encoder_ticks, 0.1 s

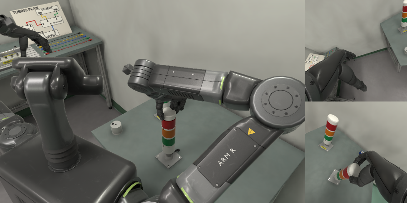R joints 138 29 -94 124 94 -97 110, 379 -77 249, 0 1 -100, 95 -32 -1, 43, tips 16 18 125, 24 76 126, 6 76 125, -10 41 57, -22 41 52. L joints 96 83 -26 97 88 -116 11, 337 502 359, 0 0 -100, -100 0 0, 96, tips 15 12 123, 21 -106 124, 4 -106 125, -13 -107 122, -28 -104 102. Torso joints 216. Base. Camera -108 -324 732, 66 42 -62, 50 -86 -5
3615,2377,977,3459,3122,946,3303,43,16,18,125,24,76,126,6,76,125,-10,41,57,-22,41,52,3136,2989,1747,3148,3051,728,2173,96,15,12,123,21,-106,124,4,-106,125,-13,-107,122,-28,-104,102,216,0,0,2048

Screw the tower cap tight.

3701,2253,861,3355,3269,890,3572,28,16,30,123,23,68,125,6,69,124,-9,41,57,-22,42,51,3138,2987,1747,3148,3050,726,2174,96,15,12,123,21,-106,124,4,-106,125,-13,-107,122,-28,-104,102,215,0,0,2048
